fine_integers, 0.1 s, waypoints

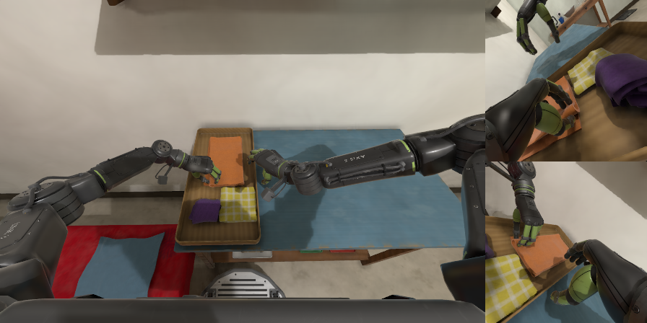R 467 -51 892, 28 19 -94, 77 54 34, 71, tips 15 3 124, 21 90 125, 4 90 125, -13 90 122, -27 91 109. L 491 129 791, 1 -25 -97, -2 97 -25, 20, tips 16 -31 124, 23 -66 125, 6 -66 125, -10 -40 65, -21 -39 59. Base. Head 0 51. Camera 99 0 1410, 62 0 -78, 0 -100 0
46655,-5077,89157,13671,26123,4570,7121,1534,349,12424,2091,8960,12510,393,8979,12532,-1256,9013,12153,-2731,9091,10861,49059,12899,79121,-387,31134,-3941,1965,1550,-3148,12352,2345,-6621,12525,623,-6604,12489,-965,-4008,6542,-2149,-3926,5888,0,0,0,17,8985

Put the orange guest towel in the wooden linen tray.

46617,-5037,89135,13611,26148,4628,7078,1532,377,12426,2096,9022,12512,388,9122,12528,-1265,9125,12156,-2759,9231,10826,49062,12563,79176,-388,31081,-4181,1098,1529,-3362,12462,2362,-5958,12565,622,-6102,12549,-967,-4014,6612,-2082,-3932,5888,-1,2,1,17,8968
